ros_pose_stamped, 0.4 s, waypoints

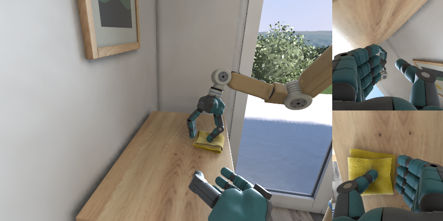R 507 -317 995, 23 27 -94, 97 -13 21, 49, tips 0 -40 180, 43 35 184, 14 35 184, -14 35 184, -43 35 184. L 475 68 1061, 43 -88 -21, 79 26 55, 40, tips 0 35 181, 43 -31 184, 14 -31 184, -14 -31 184, -43 -31 184. Camera 506 472 1423, 19 -91 -38, -98 -20 0
right_pose: {position: {x: 0.5072, y: -0.3168, z: 0.9946}, orientation: {x: -0.730, y: -0.659, z: -0.179, w: 0.021}}
right_gripper: {position: 0.0494}
right_thumb: {thumb_x: 0.0000, thumb_y: -0.0398, thumb_z: 0.1803}
right_index: {index_x: 0.0427, index_y: 0.0355, index_z: 0.1836}
right_middle: {middle_x: 0.0142, middle_y: 0.0355, middle_z: 0.1836}
right_ring: {ring_x: -0.0142, ring_y: 0.0355, ring_z: 0.1836}
right_little: {little_x: -0.0427, little_y: 0.0355, little_z: 0.1836}
left_pose: {position: {x: 0.4750, y: 0.0679, z: 1.0611}, orientation: {x: 0.588, y: 0.509, z: -0.161, w: 0.608}}
left_gripper: {position: 0.0399}
left_thumb: {thumb_x: 0.0000, thumb_y: 0.0346, thumb_z: 0.1807}
left_index: {index_x: 0.0427, index_y: -0.0311, index_z: 0.1839}
left_middle: {middle_x: 0.0142, middle_y: -0.0311, middle_z: 0.1839}
left_ring: {ring_x: -0.0142, ring_y: -0.0311, ring_z: 0.1839}
left_little: {little_x: -0.0427, little_y: -0.0311, little_z: 0.1839}

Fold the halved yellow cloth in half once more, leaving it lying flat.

right_pose: {position: {x: 0.5130, y: -0.3182, z: 0.9934}, orientation: {x: -0.732, y: -0.659, z: -0.173, w: 0.028}}
right_gripper: {position: 0.0714}
right_thumb: {thumb_x: 0.0000, thumb_y: -0.0543, thumb_z: 0.1801}
right_index: {index_x: 0.0427, index_y: 0.0427, index_z: 0.1837}
right_middle: {middle_x: 0.0142, middle_y: 0.0427, middle_z: 0.1837}
right_ring: {ring_x: -0.0142, ring_y: 0.0427, ring_z: 0.1837}
right_little: {little_x: -0.0427, little_y: 0.0427, little_z: 0.1837}
left_pose: {position: {x: 0.4752, y: 0.0678, z: 1.0611}, orientation: {x: 0.588, y: 0.509, z: -0.161, w: 0.608}}
left_gripper: {position: 0.0401}
left_thumb: {thumb_x: 0.0000, thumb_y: 0.0348, thumb_z: 0.1806}
left_index: {index_x: 0.0427, index_y: -0.0309, index_z: 0.1838}
left_middle: {middle_x: 0.0142, middle_y: -0.0309, middle_z: 0.1838}
left_ring: {ring_x: -0.0142, ring_y: -0.0309, ring_z: 0.1838}
left_little: {little_x: -0.0427, little_y: -0.0309, little_z: 0.1838}
